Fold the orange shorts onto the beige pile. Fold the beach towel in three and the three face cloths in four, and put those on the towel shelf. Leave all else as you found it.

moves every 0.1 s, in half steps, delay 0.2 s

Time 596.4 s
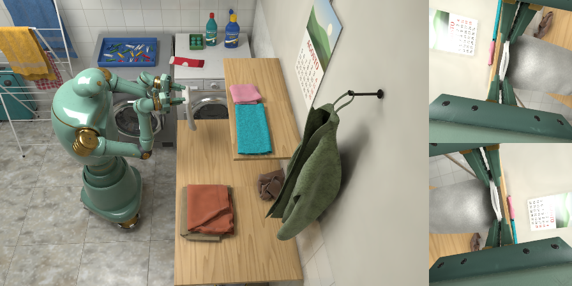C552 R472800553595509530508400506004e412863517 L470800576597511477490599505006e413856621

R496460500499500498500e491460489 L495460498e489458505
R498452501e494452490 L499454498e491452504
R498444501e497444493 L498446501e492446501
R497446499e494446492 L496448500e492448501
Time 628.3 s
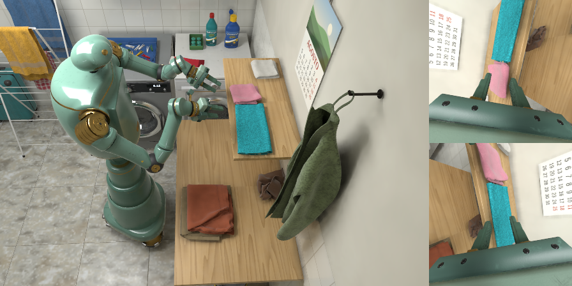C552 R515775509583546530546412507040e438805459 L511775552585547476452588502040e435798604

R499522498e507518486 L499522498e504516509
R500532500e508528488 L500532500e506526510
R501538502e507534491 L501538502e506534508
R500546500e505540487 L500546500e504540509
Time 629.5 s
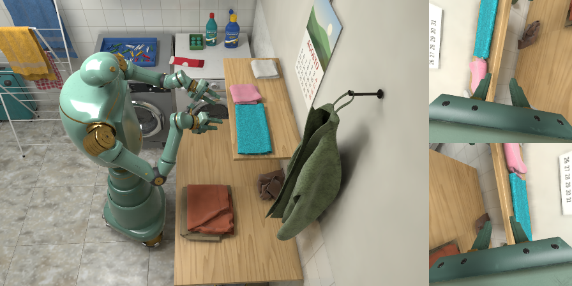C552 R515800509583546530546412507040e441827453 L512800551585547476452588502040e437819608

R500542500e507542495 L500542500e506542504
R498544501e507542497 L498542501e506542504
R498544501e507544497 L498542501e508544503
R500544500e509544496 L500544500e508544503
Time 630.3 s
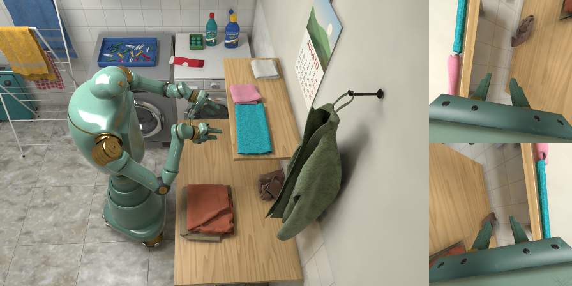C552 R515817509583546530546412507040e444843451 L512817552585547476452588502040e439836610

R499544498e510544498 L500544500e510544503
R499542498e510544498 L500542500e512542502
R500542500e512544497 L500542500e510542504
R498540501e514542497 L498540501e512542504
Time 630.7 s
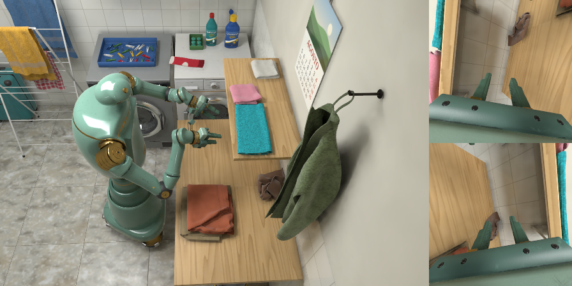C552 R515827509583546530546412507040e446853451 L512827551585547476452587502040e441845611

R498538501e514540498 L498538501e514540503
R497532499e518540501 L497532499e518538501
R498522501e518528501 L497522499e518528501
R498510501e512512497 L498510501e510514503
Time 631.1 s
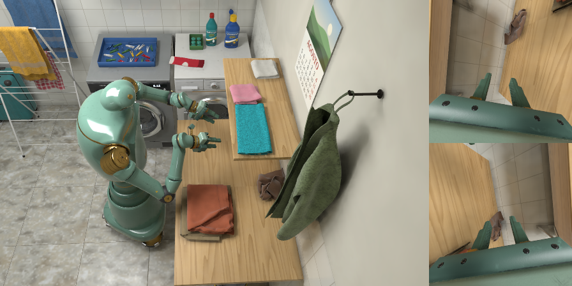C552 R515835509583546530546412508040e448863450 L512835551585547476452588502040e444854612

Re504500494 Le503500503
hold
hold
hold
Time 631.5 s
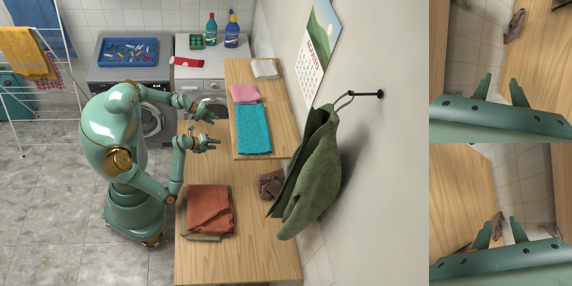C552 R515837509584546530546411507040e451866449 L511837551585547476452588502040e446858612

hold
R512510493509508505504
R525518488517516510500
R533522486522518512500
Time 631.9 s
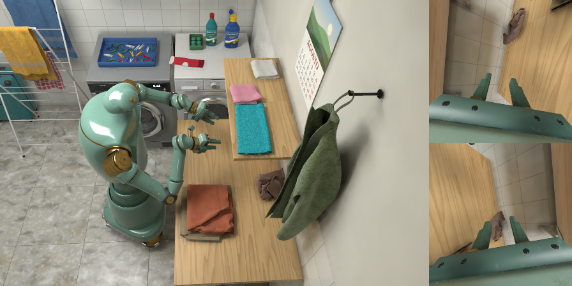C552 R515838509583546530546412507040e451866449 L511837551585547476452588502040e446858612

R536520487522518512500
R535522486522520511500
R531522487522518511500
R533522486522518511500
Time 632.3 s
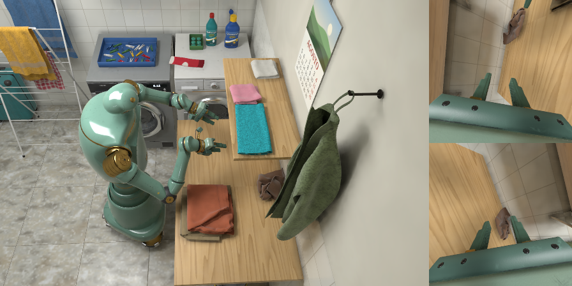C552 R522842506583550526554417486044e450867451 L511837551585547476452588502040e446858612

R533520486520520511500
R534520488520520511500
R533522491522518512500
R532524489523520510500
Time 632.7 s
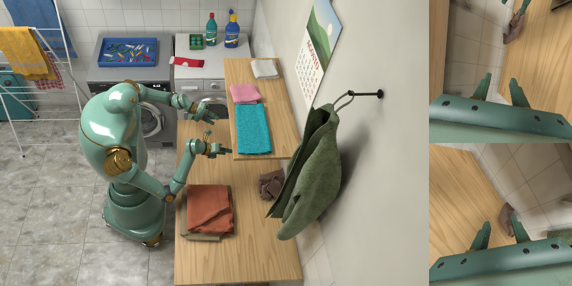C552 R530848503582553522558427464044e449868455 L511837551585547476452588502040e446858612

R530528490523520510500
R529528490523522510500
R529526492525522509505
R529528492525522507500
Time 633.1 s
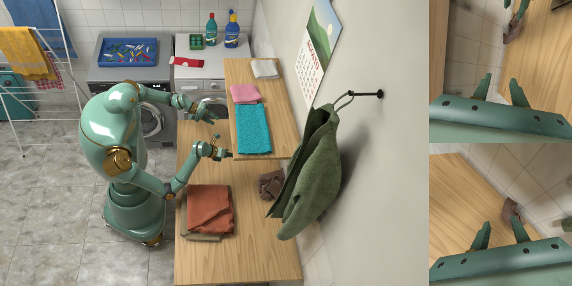C552 R537853502580556520557438446044e449869458 L511837551585547476452588502040e446858612

R531530492525522507497
R529530492523522510500
R529528492523520510500
R529528492525522509500
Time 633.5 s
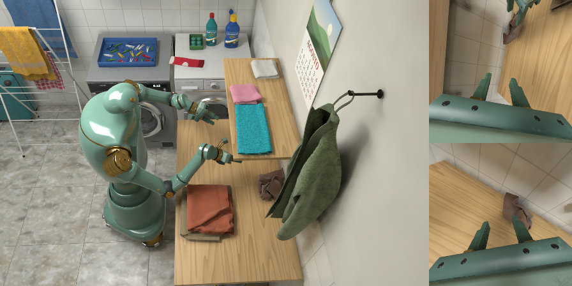C552 R544860500579559517549456425046e449869462 L511837551585547476452588502040e446858612

R530528490525522507500
R531528492525522507500
R529528492525522509500
R527526493525522509505
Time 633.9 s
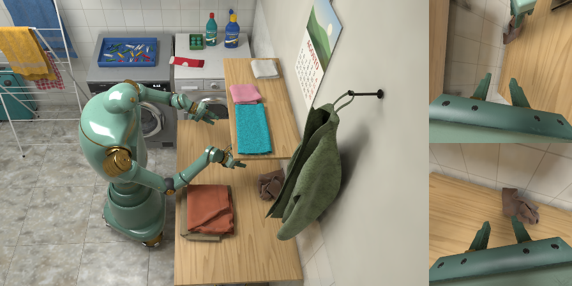C552 R550865499578561516540471413046e450869465 L511837551585547476452588502040e446858612

R529526490525522509500
R529526490523520508500
R527524491521520509497
R516514496515512505500
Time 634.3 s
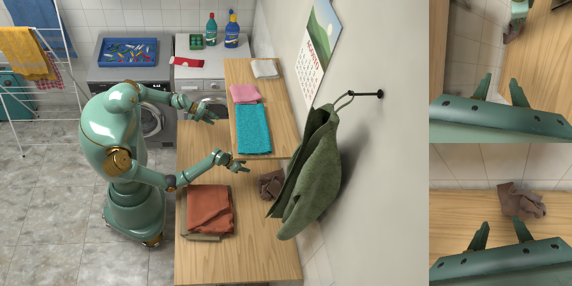C552 R558872497576564515525493403051e452866469 L511837551585547476452588502040e446858612

hold
hold
R498498501
hold
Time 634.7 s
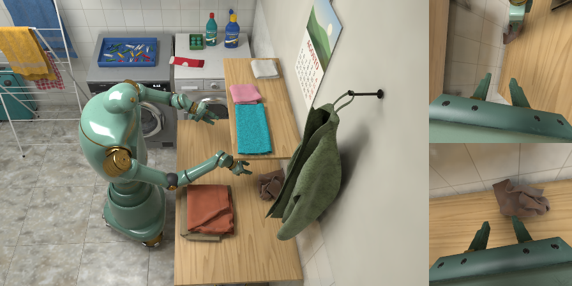C552 R560874497575564515520500402048e453865470 L511837551585547476452588502040e446858612

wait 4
R501500497
hold
R502498499
hold
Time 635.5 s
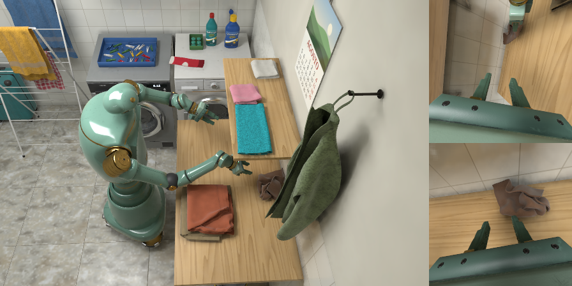C552 R560874497575564515520500402048e453865470 L511837552585547476452588502040e446858612

hold
R512512497
R524524496499500503500
R530528494
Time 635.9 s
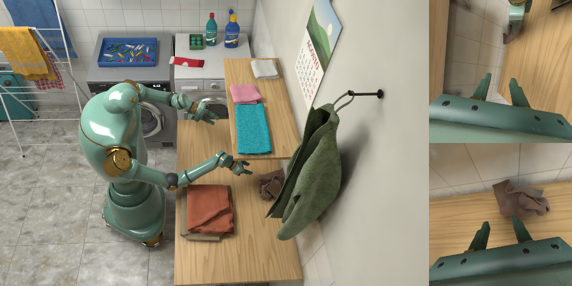C552 R561875497575564515520500402048e454864469 L511837552585547476452588502040e446858612

R530526494499500503500
R530528494
R531530496501500502500
R531532496501500502500
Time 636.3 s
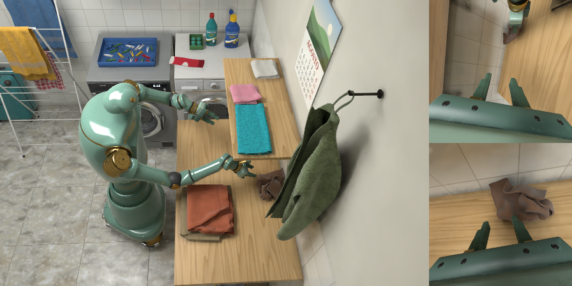C552 R567880496574566514520499402048e457860469 L511837551585547476452588502040e446858612

R529530497
R520528496
R510528498500500500500
R508528499
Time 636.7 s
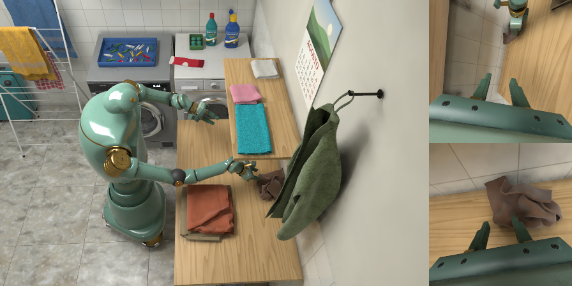C552 R574887495573567514520500402048e462853469 L511837552585547476452588502040e446858612

R509528501
R509528501
R509526501
R504514500
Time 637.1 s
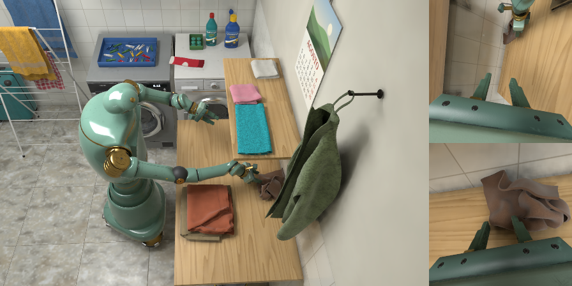C552 R576895495573567514520500402048e465847471 L511837551585547476452588502040e446858612

R500506500
hold
hold
hold
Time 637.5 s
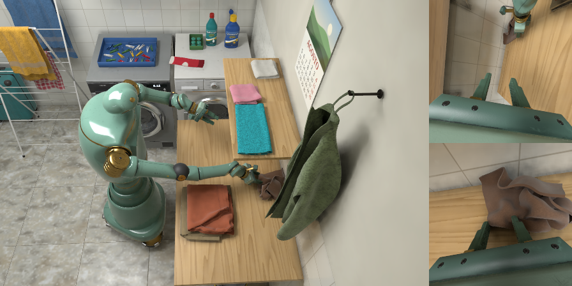C552 R577896495573566514520499402048e466844472 L511837551585547476452588502040e446858612

R497506499501500502490
R497506499501500502490
hold
R498506501
R498506501501500502490
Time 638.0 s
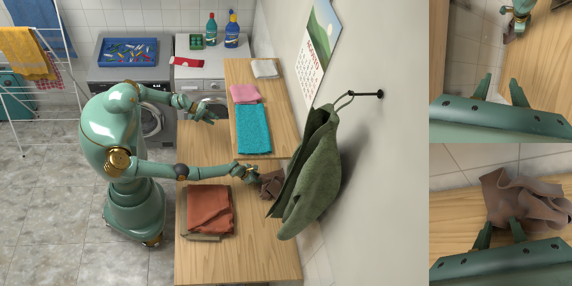C552 R577896495573566514520499402038e466844472 L511837551585547476452588502040e446858612

R498506501501500502490
R498506501501500502490
hold
hold
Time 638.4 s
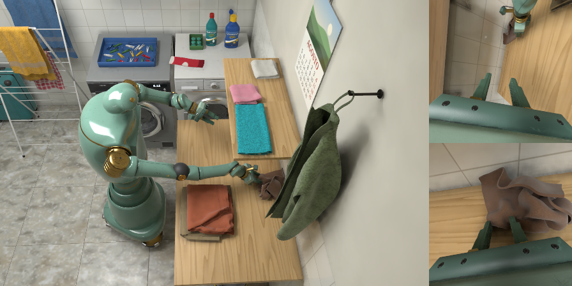C552 R577896495573566514520499402038e466844472 L511837551585547476452588502040e446858612

hold
hold
R496506502501500502503
R496506502501500502492
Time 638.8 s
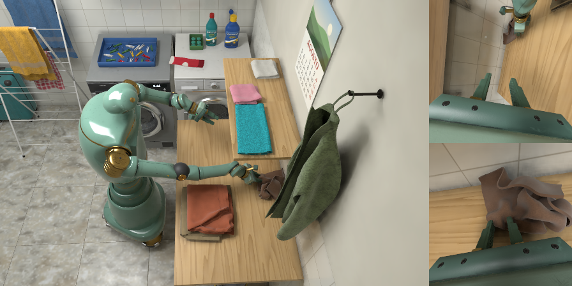C552 R577896495573566514520499402028e466843472 L511837551585547476452588502040e446858612

R496506500501500502490
hold
hold
R496506500501500502490
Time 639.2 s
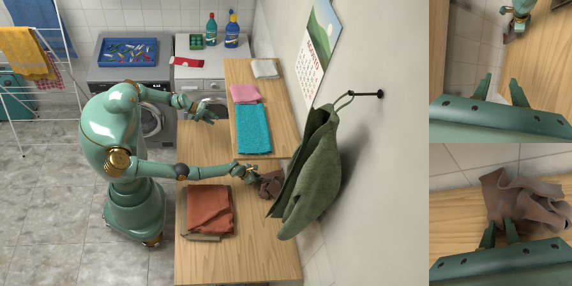C552 R577896495574566514519499402021e466844472 L511837552585547476452588502040e446858612

R496506500501500502490
hold
hold
R497506499502500504493
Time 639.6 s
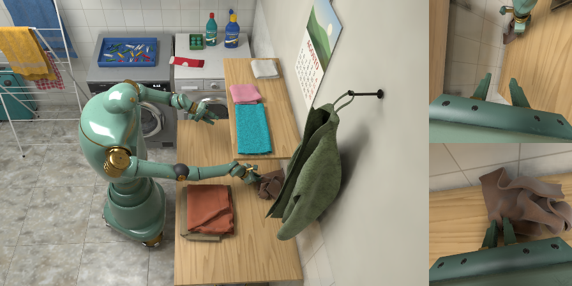C552 R577896495574566514520499402013e466845472 L511837551585547476452588502040e446858612

R497504499501500502493
R497504499501500502500
hold
hold
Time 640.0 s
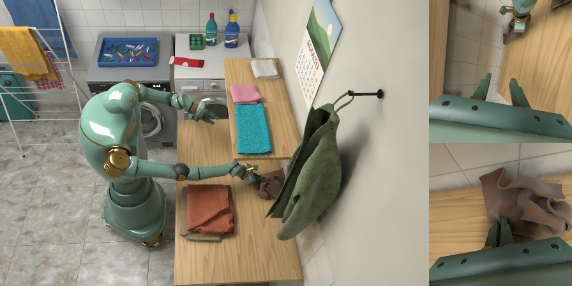C552 R577896495573566514520499402005e466844472 L511837552585547476452588502040e446858612

hold
R497504499501500502490
hold
hold
R497504499498500501500
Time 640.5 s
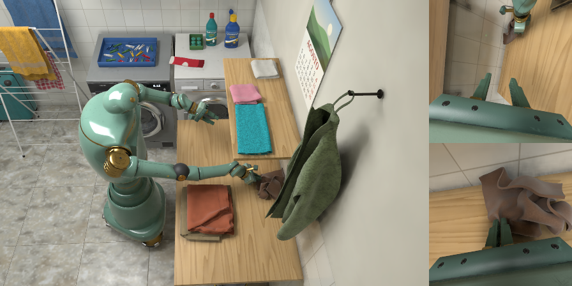C552 R577896495573567515520500402004e466844472 L511837552585547476452588502040e446858612

hold
hold
hold
hold
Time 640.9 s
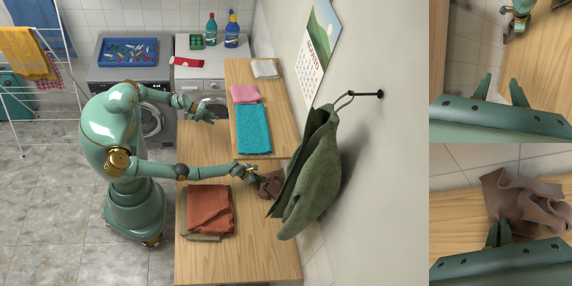C552 R577896495573567514520499402004e466844472 L511837552585547476452588502040e446858612

R496494502 L500500504504500498500
R495482504 L499500509506502498500
R494474507 L498500512507502495500
R495472509 L497498514507500495500
R497470508 L497500514507500495500
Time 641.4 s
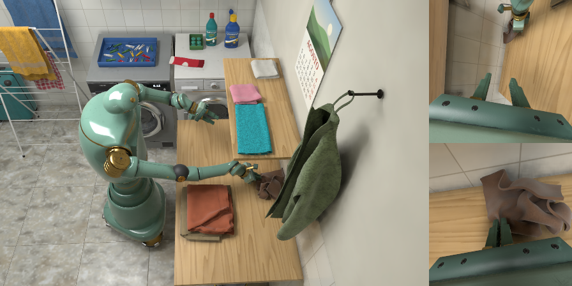C552 R576894496573567514520499402004e465846471 L512837553585547477453588505040e446858613

R497470510 L499498513507502495500
R493464520501498497500 L499500518
R491458530500496496500 L498498522500502496500
R488456535500496496500 L499498524498504496500
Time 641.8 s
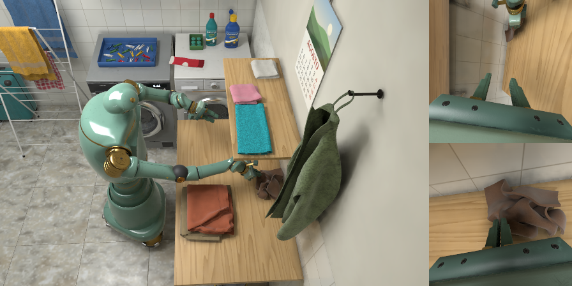C552 R576887498573567514520499402004e464847472 L511837556587545478456589510040e444857616

R487456538502496495500 L499498524498504496500
R490456539502494495500 L498498522498504496500
R491456536500494496500 L500498522500504494500
R491454536500494496500 L501498523500504494500
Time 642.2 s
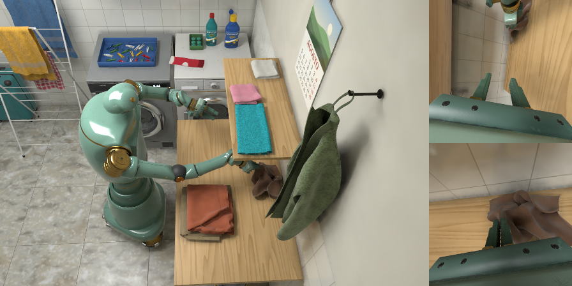C552 R573878505575564517522500403004e463850474 L511837561587543476458590510040e440857622

R489456537502494495500 L500498526498504494500
R486458538502496495500 L500498522
R482460540502498495500 L501500517498502496500
R480460541501498493500 L502500514500502494500
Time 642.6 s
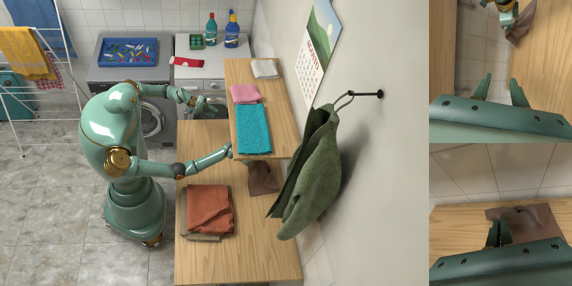C552 R571869513576561521526500404004e462850477 L512837566588539473463592510040e435856629

R481462543501496493500 L500500515500502494500
R481462543501496493500 L500500515498502496500
R481460543501496493500 L502500514498502496500
R480460541503498492500e496500512 L502498514498502496500
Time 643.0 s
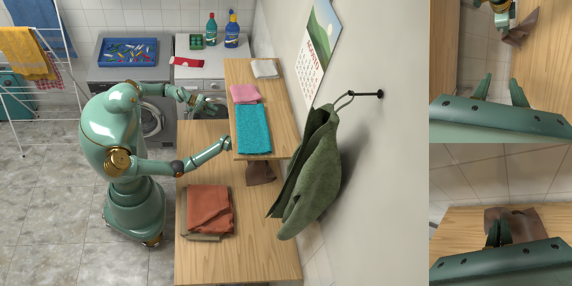C552 R567861522578558522528500404004e460851481 L512837569589536471466593510040e431856632

R484464535501498493500e500498504 L499500513498502496500
R489476522e502498499 L499500507500502496500
hold
L500498500
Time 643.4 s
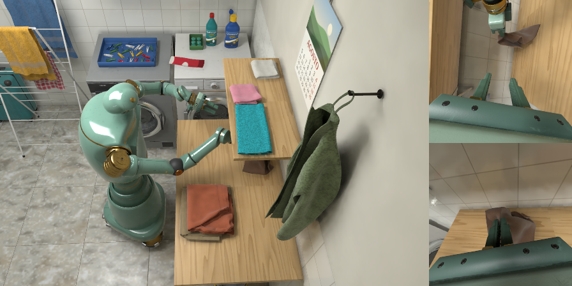C552 R564853530581554524529499404004e459851484 L513837572589533470468594510040e427856636

hold
hold
hold
hold
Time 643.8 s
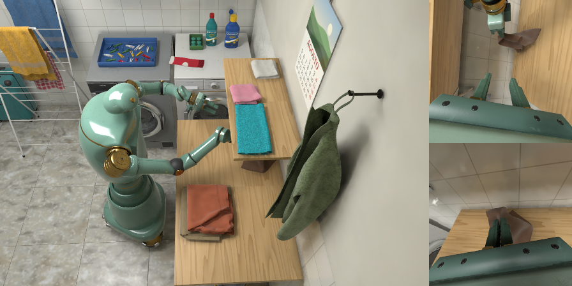C552 R564853530581554524529499404004e460851484 L513837572590532469469595510040e427856636

hold
hold
hold
hold
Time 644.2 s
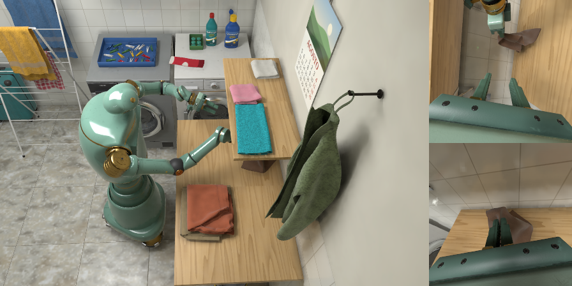C552 R564853530581554524529499404004e460851484 L513837572590532469469595510040e427856636

hold
R498498501
hold
hold
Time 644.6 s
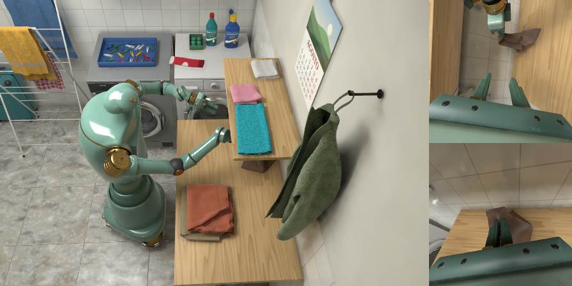C552 R564853530581554524529499404004e460851484 L513837572590532469469595510040e427856636

hold
R498498501502498499500
hold
hold
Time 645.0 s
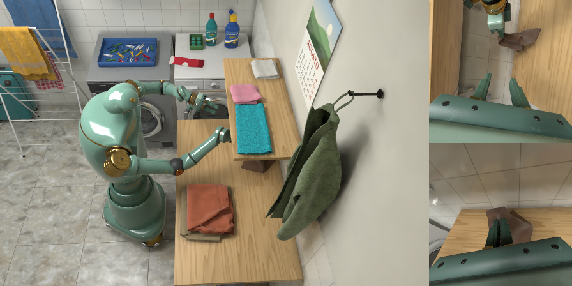C552 R564853530581554524529499404004e460851484 L513837572590532469469595510040e427856636

hold
R499500498
hold
hold
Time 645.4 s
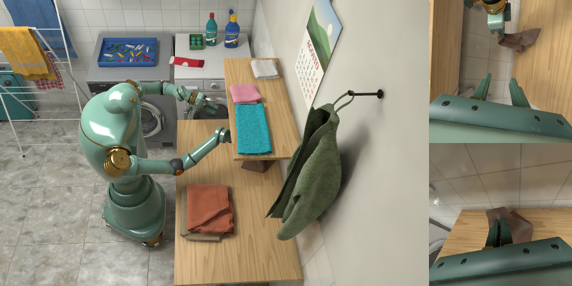C552 R564853530581553525530500405004e460851484 L513837572590532469469595510040e427856636

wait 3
R492504518500496500500 L493486509506500498500
R485512537500492500500 L489474520510502494500
R480516547499490498500e495504504 L486468525512502493500
R480518547500490500500e498502496 L486468525512502493500
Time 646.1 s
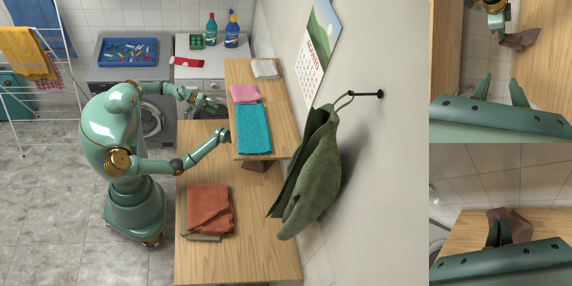C552 R563853531581553526531500405004e459851484 L512836573590532470470595512040e427855637

R483520542500490500500e500502500 L486470525514502492500
R483520542500490500500 L487472527514500492500
R481522543500488500500 L486474525515500494500
R477526540501488502500 L485476521515498494500
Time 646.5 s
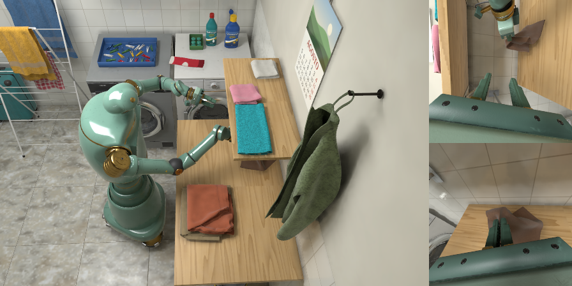C552 R559858541579553531537499407004e459852485 L510830578591530472475595521040e424849642

R475530538501490502500e494508500 L484476519514498492500
R475528538498490501500e498506496 L486474519512498493500
R475528538498490501500e497506499 L486474519513498495500
R474528537499490503500 L485478517513498495500
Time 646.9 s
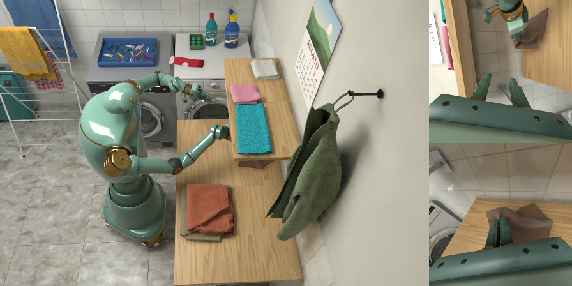C552 R555863550576554537543500410004e457854486 L507824583593528476480593531040e421844647

R470524527499492503500 L486484514511498495500
R467520520499494503500 L489490509509498496500
R466520516499496503500 L492494506508498499500
R465520514499496503500 L492496506508498499500
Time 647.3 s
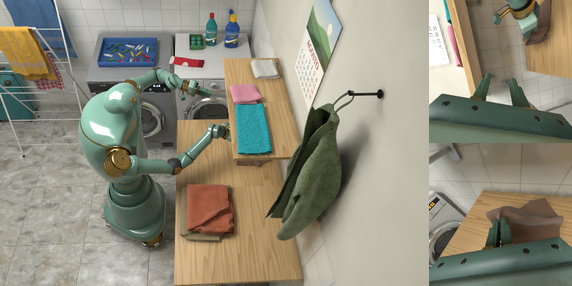C552 R548870557573555541549499413004e454857487 L504819588594527480483590540040e419840650

R463520515499496503500e489518494 L490496508508500499500
R466518516499496503500e497510488 L490494508506500500500
R479510511e501504491 L493496505504500498500
hold
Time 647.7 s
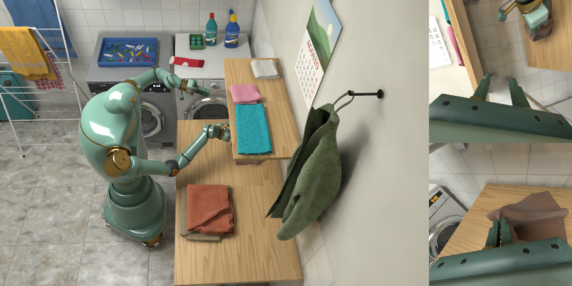C552 R541874560571557542551499414004e452860487 L502818589595527482483588544040e418838651

hold
hold
L499498498
hold
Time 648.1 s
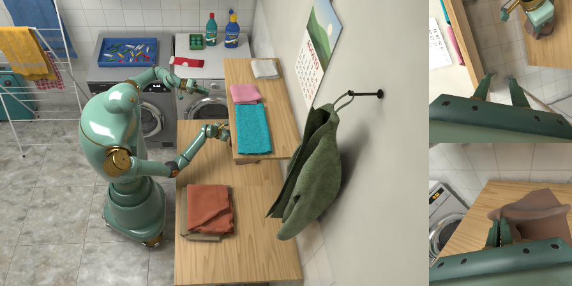C552 R539875562570557542552500414004e452861486 L502818590595527482484587546040e417838652

B496500500
B486500500
B471501501
B458501501
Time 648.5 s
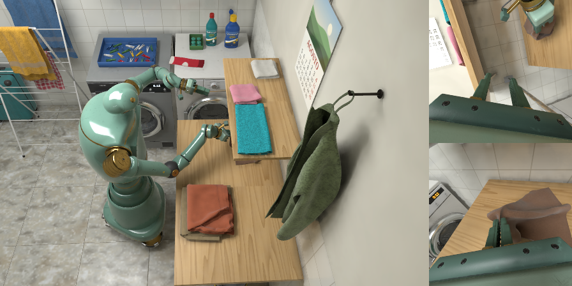C552 R538876562570558542552500414004e451861486 L501818589595527482483587546040e417838651

B447501501
B442501501
B442502501
B446502501
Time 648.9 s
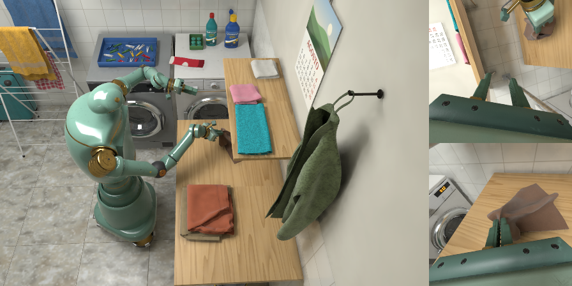C552 R518875562570557542552500415004e435861486 L481818589595527483484587546040e400838651

B454501501
B466500501
B482500501
hold
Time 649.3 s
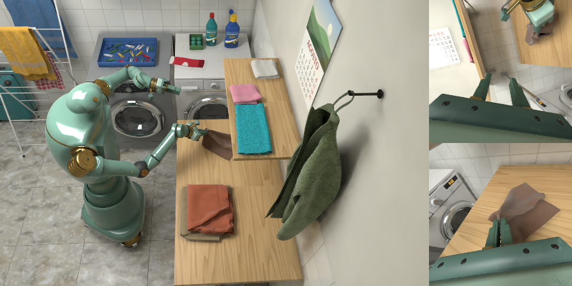C552 R495874562570557543552499415004e409861485 L458817589595526483484588546040e374838650

hold
hold
hold
hold
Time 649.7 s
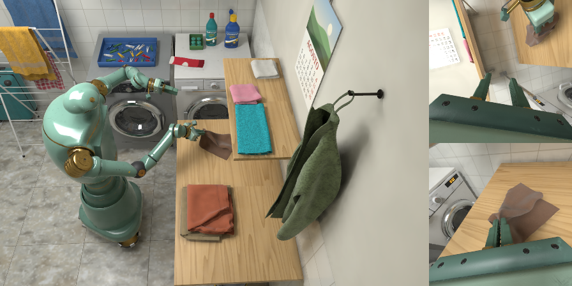C552 R495875562570558543552500415004e408861485 L457818589595527483483587546040e372838650

hold
hold
hold
R495498498 L499500498503500501500
